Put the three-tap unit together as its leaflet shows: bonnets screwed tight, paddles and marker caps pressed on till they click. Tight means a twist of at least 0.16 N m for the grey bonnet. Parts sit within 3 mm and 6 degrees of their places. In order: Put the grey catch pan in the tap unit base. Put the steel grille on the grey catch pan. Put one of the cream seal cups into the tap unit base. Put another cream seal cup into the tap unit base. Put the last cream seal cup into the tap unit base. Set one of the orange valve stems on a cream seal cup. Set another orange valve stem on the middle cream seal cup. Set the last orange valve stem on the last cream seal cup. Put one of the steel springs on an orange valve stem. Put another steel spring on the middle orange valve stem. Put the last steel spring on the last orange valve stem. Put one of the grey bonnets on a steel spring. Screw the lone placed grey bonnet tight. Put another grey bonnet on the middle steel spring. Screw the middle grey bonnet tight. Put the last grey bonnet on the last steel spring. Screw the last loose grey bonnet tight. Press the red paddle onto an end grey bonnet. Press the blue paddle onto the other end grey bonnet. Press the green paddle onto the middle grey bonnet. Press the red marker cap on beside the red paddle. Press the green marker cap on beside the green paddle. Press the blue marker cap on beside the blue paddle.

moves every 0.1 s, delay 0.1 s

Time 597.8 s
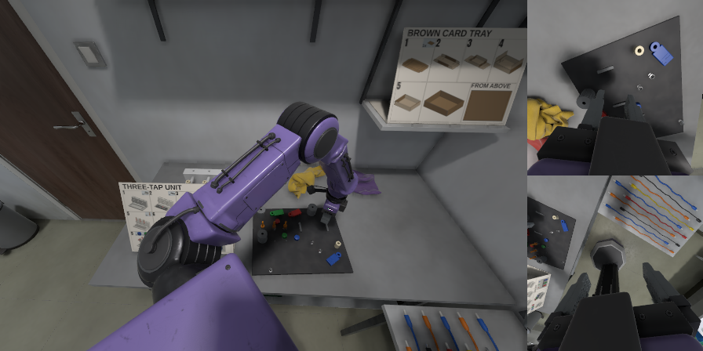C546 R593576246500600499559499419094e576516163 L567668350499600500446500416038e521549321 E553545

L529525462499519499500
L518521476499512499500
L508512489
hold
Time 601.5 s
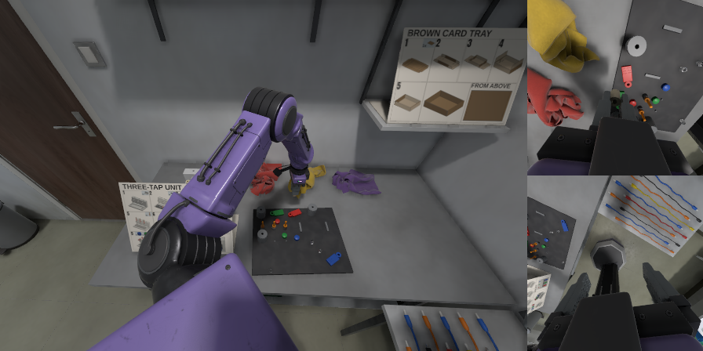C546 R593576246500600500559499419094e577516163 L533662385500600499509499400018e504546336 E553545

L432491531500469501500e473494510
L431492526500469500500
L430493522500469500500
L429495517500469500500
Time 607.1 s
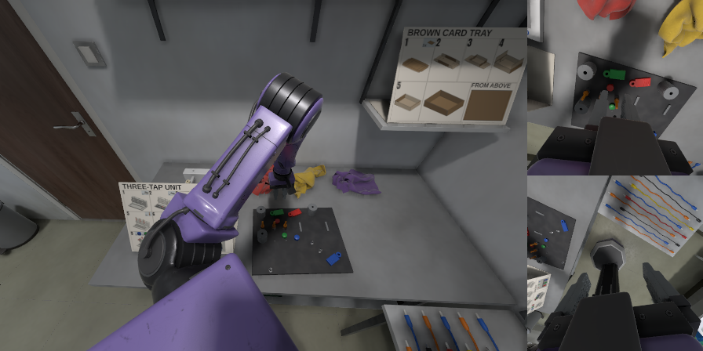C546 R593576246500600499559499419094e576515163 L519661370500600500599500512026e513538323 E553545

L512528462500495499500
L505518479
L502508491500499500500
hold
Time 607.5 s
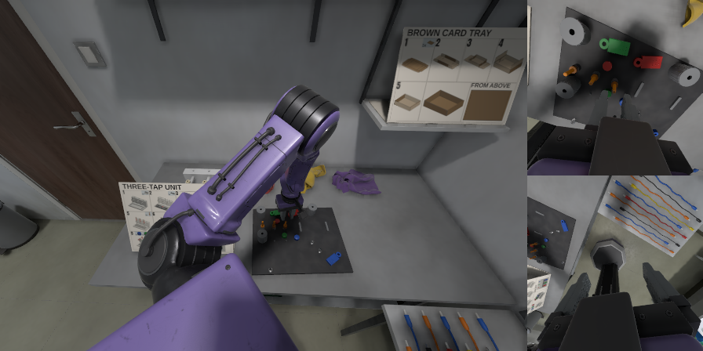C546 R593576246500600499559499419094e576515164 L525671355500600500598500520026e518541320 E553545

hold
hold
L498511502
L497521504
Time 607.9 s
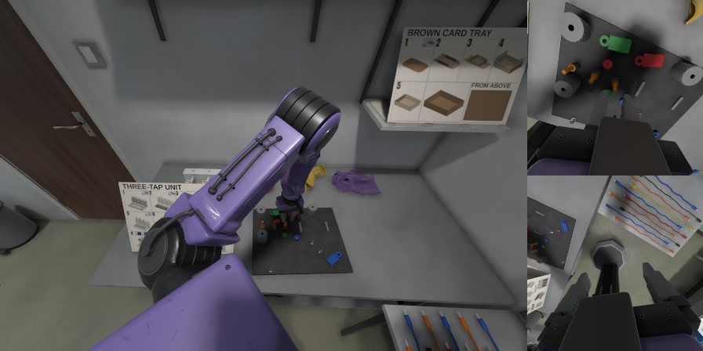C546 R593576246500600499559499419094e576515164 L525672354500600500598500520026e518541319 E553545

L497526503
L499523502
L500516500
L500509499
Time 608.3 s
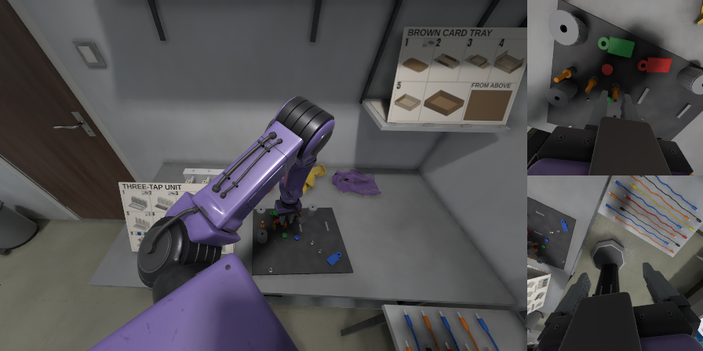C546 R593576246500600499559499419094e576515163 L524680355500600500598500520026e518547324 E553545

hold
L500501499
hold
L500500500500500500474
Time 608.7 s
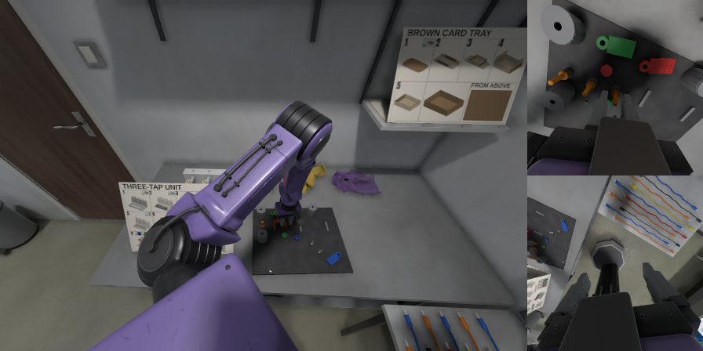C546 R593576246500600500559499419094e576516164 L524682355500600500598500520026e519549325 E553545

hold
hold
hold
hold
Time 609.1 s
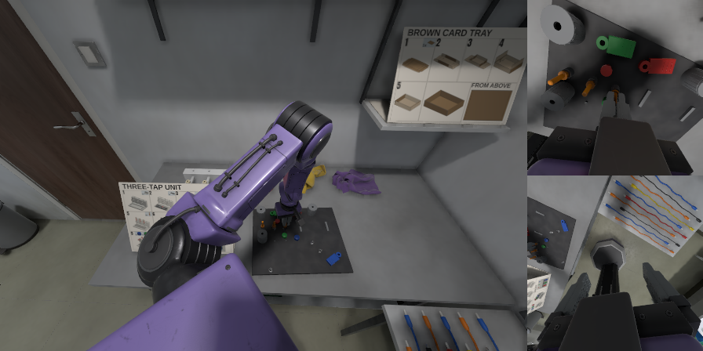C546 R593576246500600499559499419094e576515164 L524682355500600500598500520006e518549325 E553545

hold
L500487500
L500473500
L497453504
L492441511e491460477
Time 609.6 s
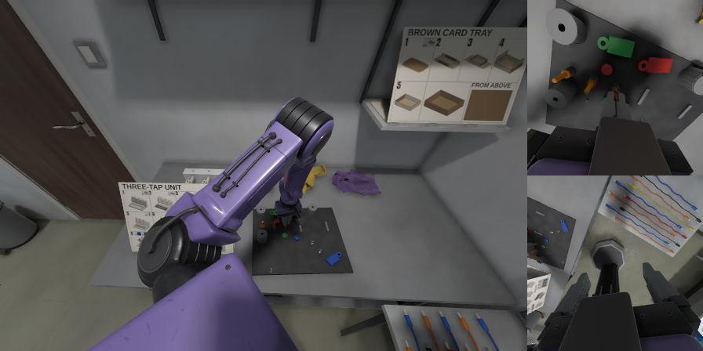C546 R593576246500600499559499419094e576515163 L524676355500600500598500520006e517542321 E553545

L483441527e485464484
L474449541e481476497
L465461553e477487512
L458470558e475495521
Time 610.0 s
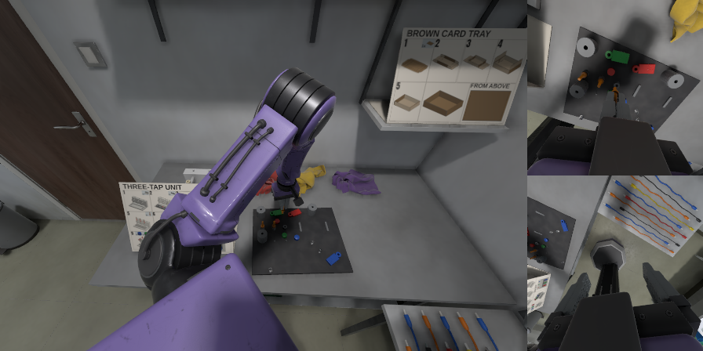C546 R593576246500600500559500419094e576516164 L520658363500600500598500520006e513533319 E553545

L452476558e473501526
L448480555e471504527
L445484550e468506528
L441487546e467508528
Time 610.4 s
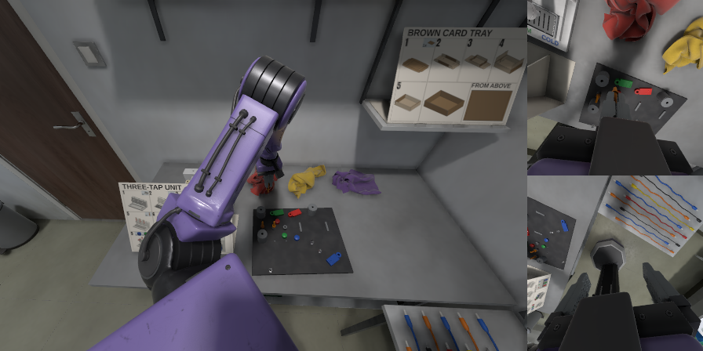C546 R593576246500600499559499419094e576516163 L501647386500600499598500520006e500533329 E553545

L435491541e464509526
L429493536e461509524
L425496529e459510522
L423498523e458511519
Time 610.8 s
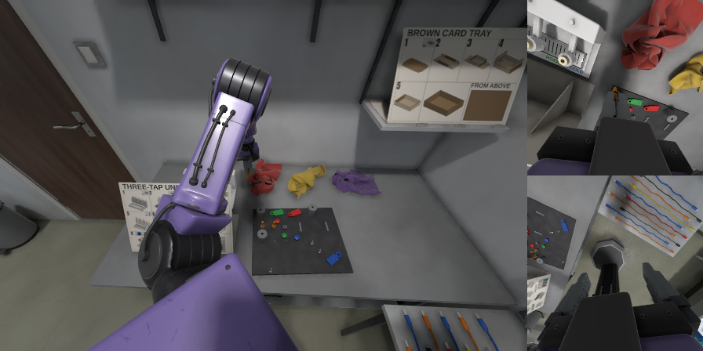C546 R593576246500600500559500419094e576516163 L481644399500600499598500520006e490535336 E553545

L423500514e458510515
L424502507e458509512
L425503500e459508508
L425505495e459509506
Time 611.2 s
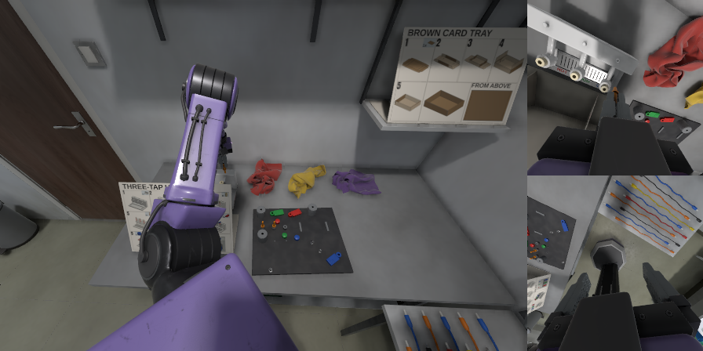C546 R593576246500600500559499419094e576516163 L453644406501600499598500520006e474539343 E553545

L425506490e460510504
L428506488
L440508488
L455509489
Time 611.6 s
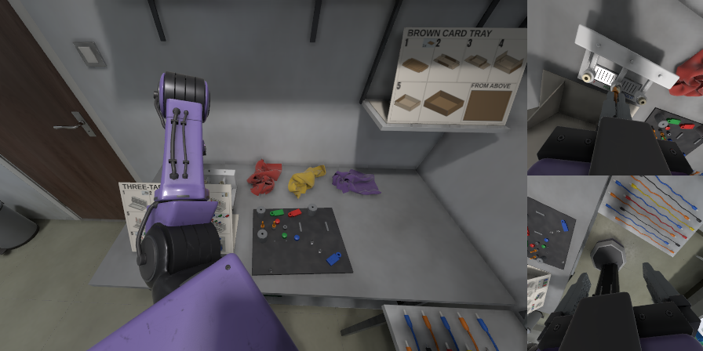C546 R593576246500600500559499419094e577516163 L426646404501600500598499520006e459542344 E553545

L471509492
L482507496
L491504498
hold
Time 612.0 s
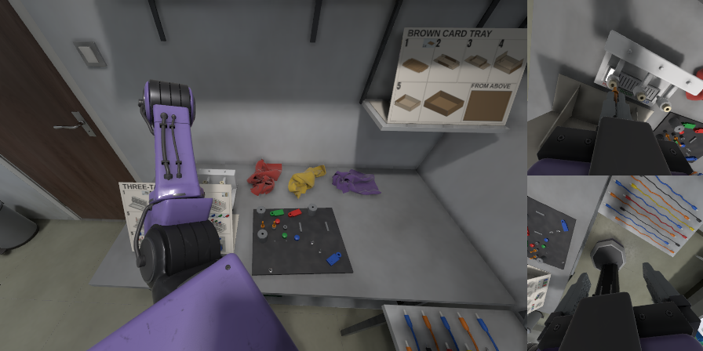C546 R593576246500600500559499419094e577516163 L413649401500600500598500520006e452546345 E553545

hold
hold
L501503500
L501506501
L500508501
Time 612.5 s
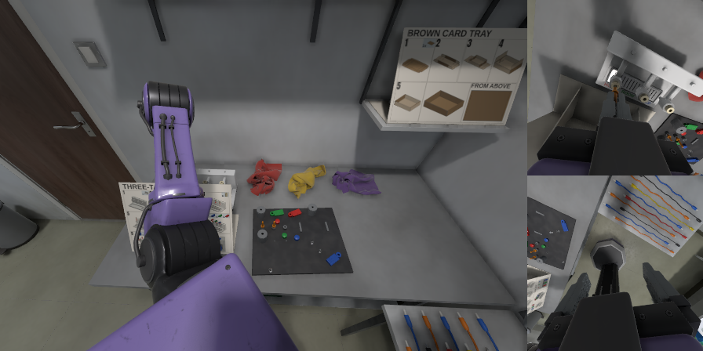C546 R593576246500600499559499419094e576516163 L412650401500600500598500520006e451546345 E553545

L500508500
L500510499
L501512499
L501513500
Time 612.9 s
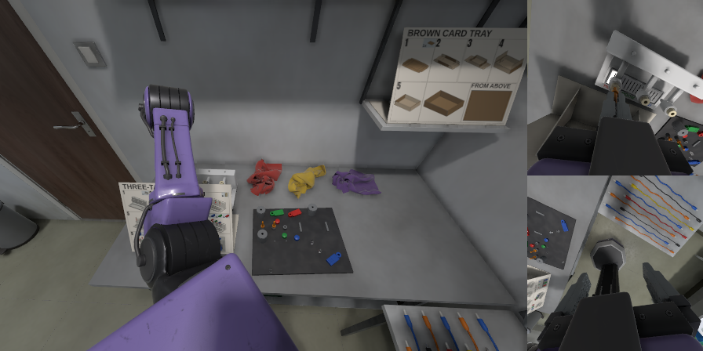C546 R593576246500600499559499419094e577516163 L412653401500600500598500520006e450548345 E553545

L500513500
L500509500
hold
hold
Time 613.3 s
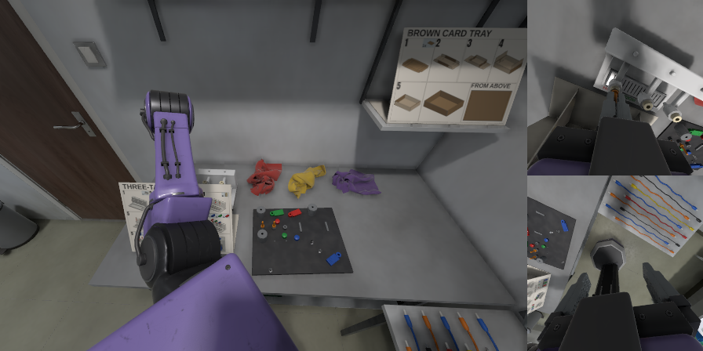C546 R593576246500600499559499419094e576516163 L412658401500600500598500520006e449551346 E553545

hold
L500500500500500500516
hold
hold
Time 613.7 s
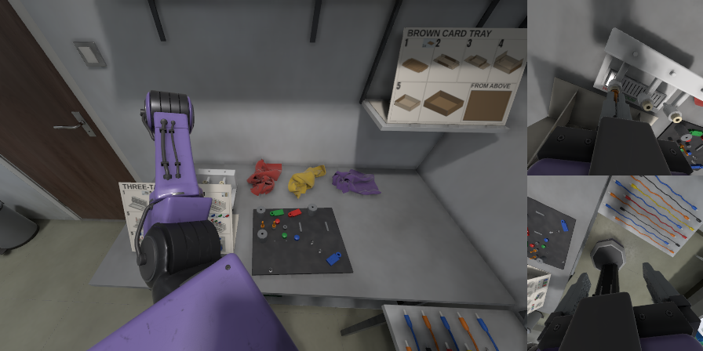C546 R593576246500600500559499419094e576516163 L412658401500600500598500520008e449551346 E553545

hold
L500492500
L500478500
L504467502500499500500
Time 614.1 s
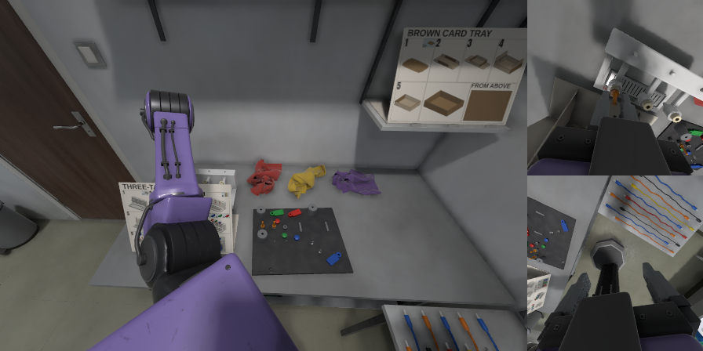C546 R593576246500600499559499419094e577516163 L412656401500600500598500520022e450551346 E553545

L511463503500496500500
L527469507500491500504
L547480511500483500500
L564491515499477499500
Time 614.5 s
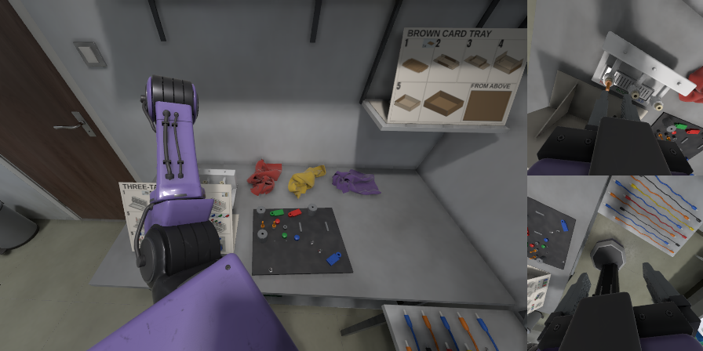C546 R593576246500600499559499419094e577516164 L418644403500600500596500527026e454543344 E553545

L574497515499474499500
L577501514500472500500
L577504512500470500500e551505500
L575505510500467500500
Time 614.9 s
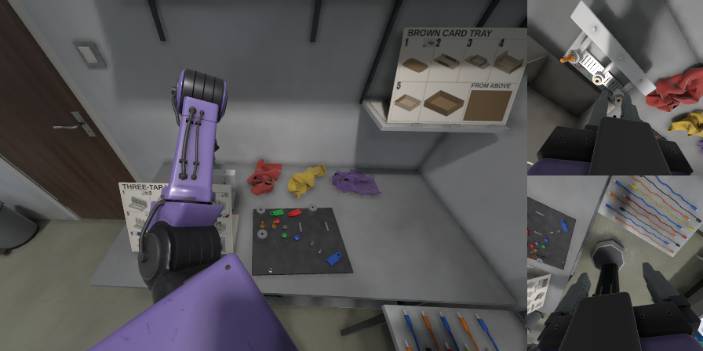C546 R593576246500600499559499419094e576516163 L444643407500600500582500557026e470541344 E553545

L572506507500465499500
L571506503500463499500
L571507497500460499500
L570509490500457499500
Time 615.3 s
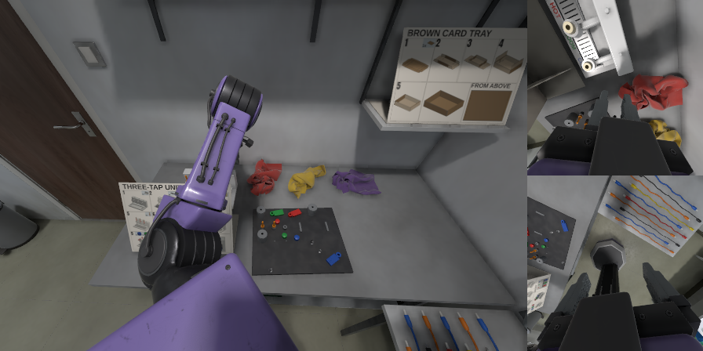C546 R593576246500600499559499419094e576515163 L474646409500600500544500590026e491545342 E553545

L566511481500454500500
L559513472500452500500e544504477
L552515463500450500500e543502472
L542518455500449499500e539499469
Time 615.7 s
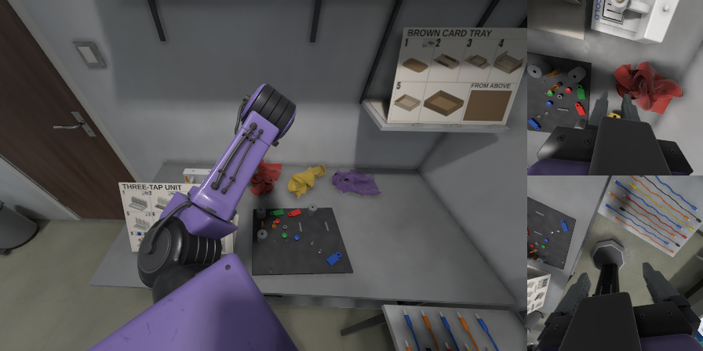C546 R593576246500600499559499419094e576515163 L494650402500600500494500600026e503546336 E553545

L531520448500450500500
L519522441500451500500
L509522436500454500500
L500523434500457500500
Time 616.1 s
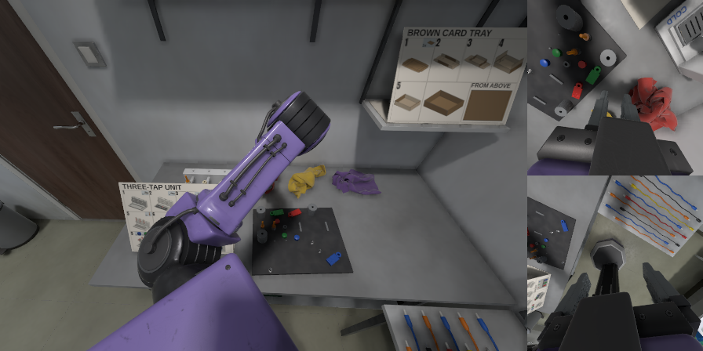C546 R593576246500600499559499419094e576515163 L505657383500600501436500577026e516545325 E553545

L492525435500461500500e511493480
L488528443499468500500e506499491
L490530456499477500500
L494525472499486500500
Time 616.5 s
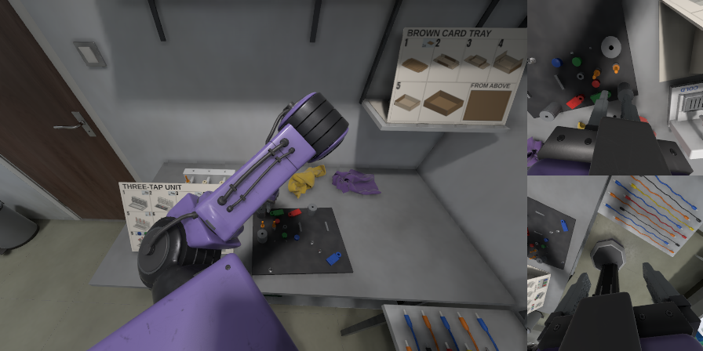C546 R593576246500600499559499419094e576515164 L503667361500600501408500540026e521543317 E553545

L497515486
L499505495500498500500
hold
hold
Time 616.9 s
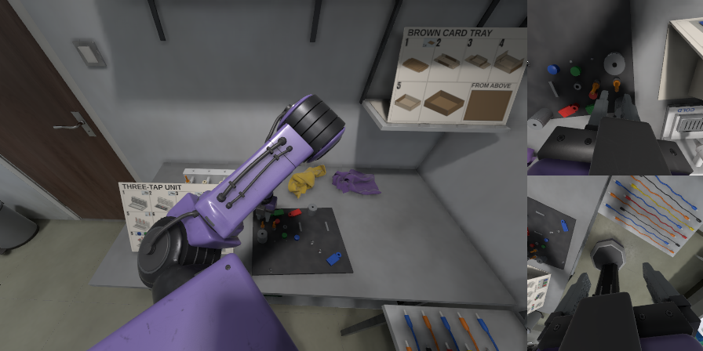C546 R593576246500600499559499419094e576515163 L502672355500600500405500531026e520544319 E553545

hold
L497503499
L496507497
L496513496
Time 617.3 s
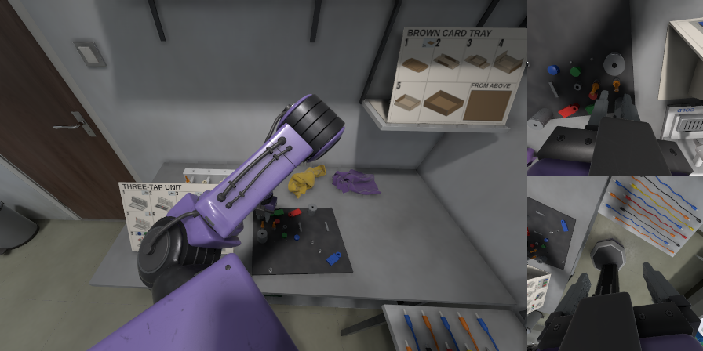C546 R593576246500600500559499419094e576516164 L501672355500600501405500531026e520544319 E553545

L498518497
L500521499
L500521499e501517510
L501515500
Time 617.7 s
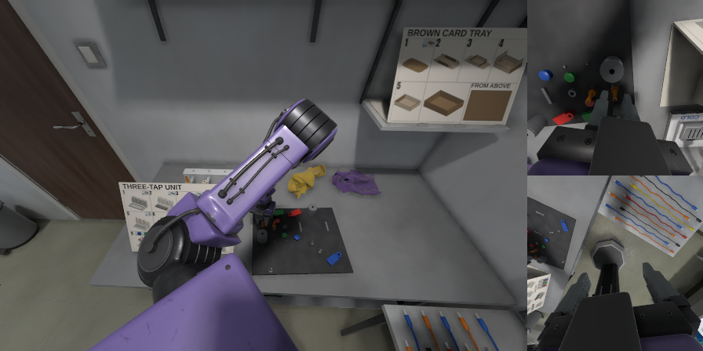C546 R593576246500600500559499419094e576516163 L501680354500600500405500531026e520549324 E553545

L500510500
hold
hold
hold
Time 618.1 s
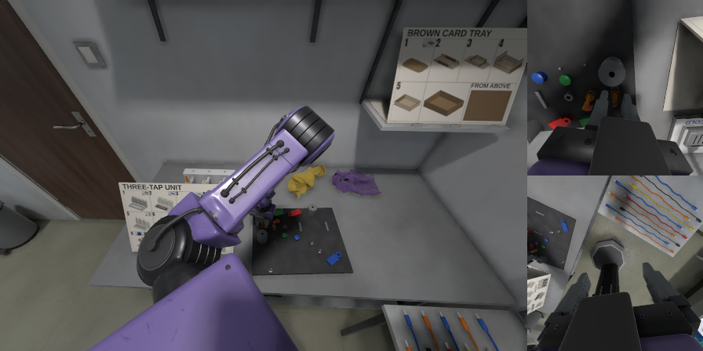C546 R593576246500600500559499419094e576516163 L501682354500600500405500532026e520552325 E553545

L500500500500500500474
hold
hold
hold
hold
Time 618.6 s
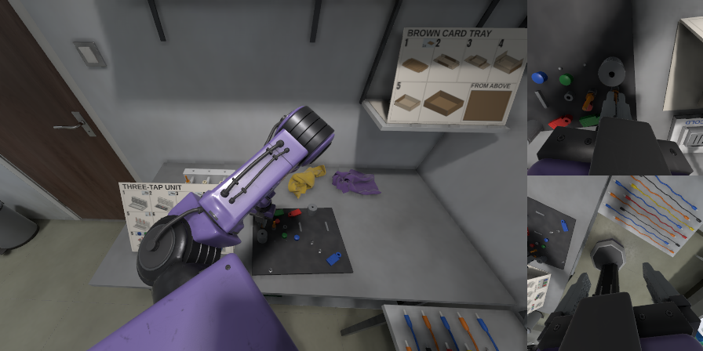C546 R593576246500600499559499419094e576516163 L501682354500600500405500532006e520552325 E553545

hold
L500488499
L499475500500501500500
L496459505500507500500
L491451511500515500500e497469479
L487453524500528500500e495476486
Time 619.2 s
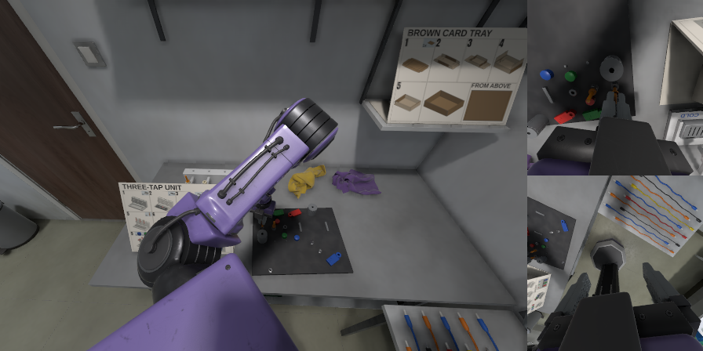C546 R593576246500600499559499419094e576515163 L500675355500600501406500534006e519546321 E553545

L485461537500540500500e492486498
L488470548499548500500e489496510
L493477555500550500500
L498482558500550501500
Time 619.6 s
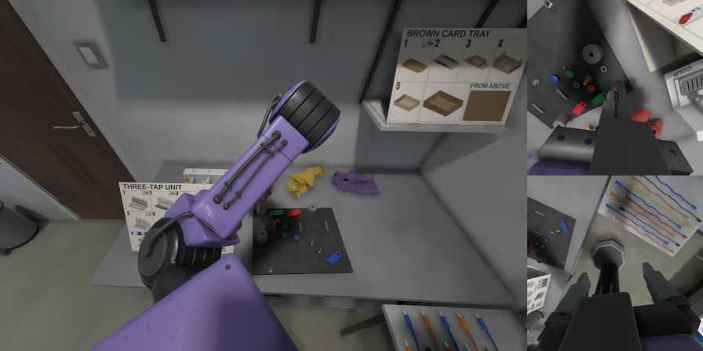C546 R593576246500600500559499419094e576516164 L496659369501600500435500576006e515539321 E553545

L500484558500550500500
L499486556500551500500
L495487555501552500500e479511526
L485489550501552500500e476512526
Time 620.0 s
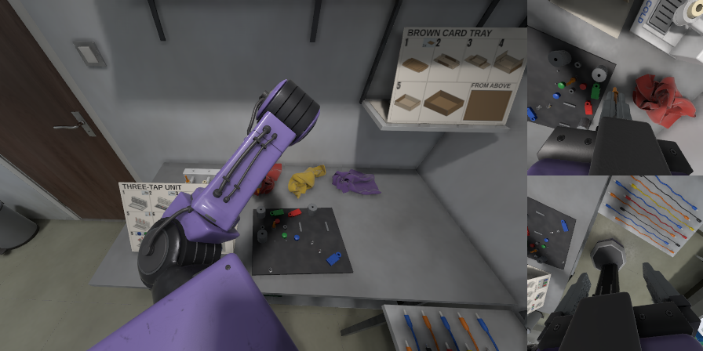C546 R593576246500600500559500419094e576516163 L495653387500600499486501599006e510542328 E553545

L473490545501552500500e470509526
L459492534501550499500e463503524
L447493523501548499500
L438495511500543500500
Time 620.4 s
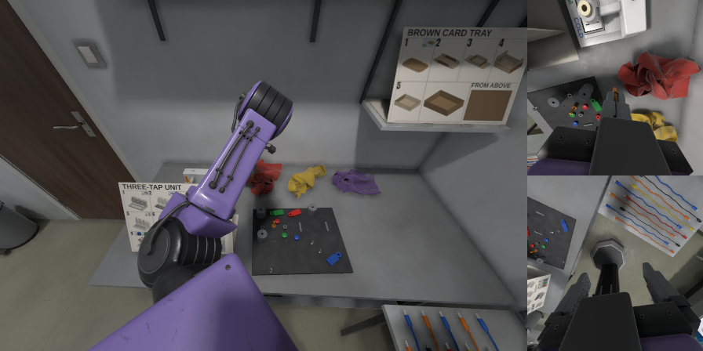C546 R593576246500600500559500419094e576516163 L484650404501600500556500583006e496545339 E553545

L433496502500538500500
L431498495500532501500
L431499490500529500500
L432500487500525500500
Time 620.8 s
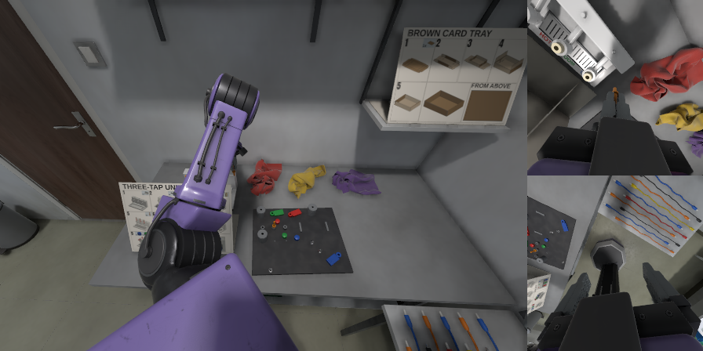C546 R593576246500600500559499419094e577516163 L463648406501600500585500553006e484543343 E553545

L435502487500521500500
L446504488500516501500e471501502
L460504491500512501500
L474504494500507501500
